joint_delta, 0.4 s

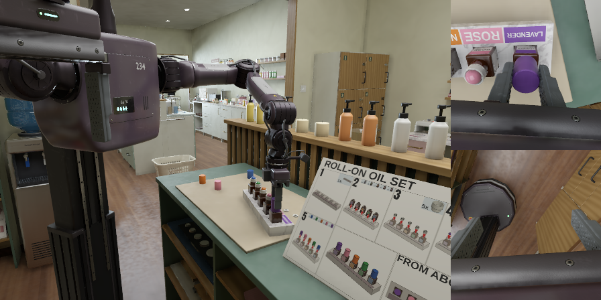R joints -4 132 14 106 -84 42 115, 402 -401 426, 0 0 -100, 0 -100 0, 110. L joints 95 55 -118 104 -65 -3 -12, 442 272 103, 0 0 -100, 49 -87 0, 30. Torso joints 859. Base. Camera 666 -571 478, -42 88 -23, 90 43 -1

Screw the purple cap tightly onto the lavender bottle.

R501499500501500500500500 L501501500503499499497515 B500500500
